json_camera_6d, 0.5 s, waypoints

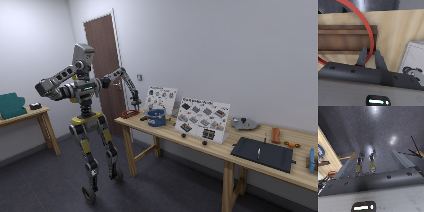R -451 -50 1059, 8 94 33, -63 31 -71, 110. L -254 47 1946, 8 94 33, 82 -26 52, 24. Base. Camera 699, -9 -94 -33
{"right": {"position": [-0.451, -0.050, 1.059], "rotation": [0.771, 0.146, -0.619, -0.631, 0.306, -0.713], "gripper": 0.110}, "left": {"position": [-0.254, 0.047, 1.946], "rotation": [-0.572, -0.227, 0.788, 0.816, -0.257, 0.518], "gripper": 0.024}, "base": [0.000, 0.000, 0.000]}

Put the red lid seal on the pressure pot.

{"right": {"position": [-0.451, -0.050, 1.059], "rotation": [0.771, 0.146, -0.619, -0.631, 0.306, -0.713], "gripper": 0.110}, "left": {"position": [-0.255, 0.049, 1.946], "rotation": [-0.572, -0.227, 0.788, 0.816, -0.258, 0.517], "gripper": 0.000}, "base": [0.000, 0.000, 0.000]}
